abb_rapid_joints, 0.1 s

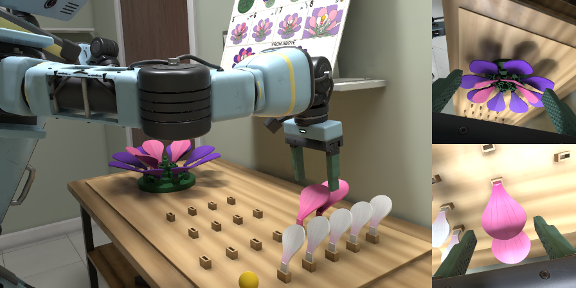R joints 108 65 -76 81 83 -87 16, 564 -489 113, 12 -1 -99, 0 100 -1, 80. L joints 106 64 -58 127 108 -85 -21, 401 203 225, 2 -44 -90, 100 8 -2, 110. Torso joints 378. Base. Camera 4 -1014 351, 52 83 -21, 84 -53 -4
T_ROB_R: MoveAbsJ [108.1,64.7,-75.6,80.9,82.6,-87.3,15.5], vmax, fine, tool0;
T_ROB_R: g_MoveTo 79.5;
T_ROB_L: MoveAbsJ [106.0,63.6,-58.0,126.9,108.2,-85.4,-20.6], vmax, fine, tool0;
T_ROB_L: g_MoveTo 110.0;
Set_torso [377.7];
Set_base [0.0,0.0,0.0];

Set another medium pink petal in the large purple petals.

T_ROB_R: MoveAbsJ [106.7,64.7,-78.2,80.8,82.5,-83.3,15.5], vmax, fine, tool0;
T_ROB_L: MoveAbsJ [105.9,63.6,-58.1,126.9,108.1,-85.3,-20.7], vmax, fine, tool0;
Set_torso [378.5];
Set_base [-0.1,-0.1,0.0];
